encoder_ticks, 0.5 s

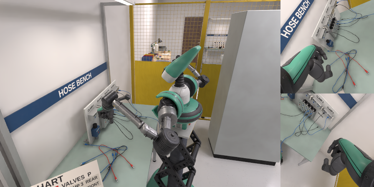R joints 114 114 -75 111 111 -91 -22, 286 -481 380, 0 0 -100, 90 43 0, 10, tips 18 29 106, 17 65 108, 7 44 74, -10 41 66, -21 39 59. L joints 106 117 -71 114 117 -89 -27, 272 465 371, -1 -1 -100, -86 51 1, 10, tips 17 -29 107, 18 -65 108, 6 -44 74, -10 -40 66, -21 -39 60. Torso joints 338. Base. Camera -275 1049 886, 46 -79 -40, -87 -50 -1
3344,3346,1192,3316,3310,1007,1797,10,18,29,106,17,65,108,7,44,74,-10,41,66,-21,39,59,3254,3381,1240,3346,3376,1033,1740,10,17,-29,107,18,-65,108,6,-44,74,-10,-40,66,-21,-39,60,338,0,0,2048

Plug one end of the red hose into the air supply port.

3345,3343,1196,3314,3310,1004,1799,11,17,29,107,17,65,108,7,44,74,-10,41,66,-21,39,58,3246,3444,1060,3418,3456,1010,1412,10,17,-29,106,17,-65,108,6,-44,75,-11,-40,66,-21,-40,59,336,0,0,2048
